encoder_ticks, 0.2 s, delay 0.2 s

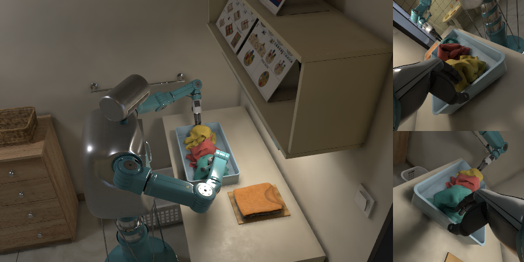R joints 76 22 -86 89 88 -53 -29, 453 21 101, 0 0 -100, 1 100 0, 36, tips 15 21 124, 21 72 125, 4 72 125. L joints 55 46 -11 38 71 -109 -113, 458 500 100, 0 0 -100, 1 100 0, 36, tips 15 -21 125, 21 -72 125, 4 -73 125. Torso joints 325. Base. Camera 167 -1284 1378, 13 79 -60, 98 -18 -3
2912,2298,1072,3057,3054,1450,1713,36,15,21,124,21,72,125,4,72,125,2676,2573,1925,2485,2860,802,768,36,15,-21,125,21,-72,125,4,-73,125,325,0,0,2048

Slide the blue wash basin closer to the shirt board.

2900,2300,1094,3067,3034,1435,1721,36,15,21,124,21,72,125,4,73,125,2665,2578,1935,2508,2866,798,778,36,15,-21,124,21,-71,125,4,-73,125,314,0,0,2048
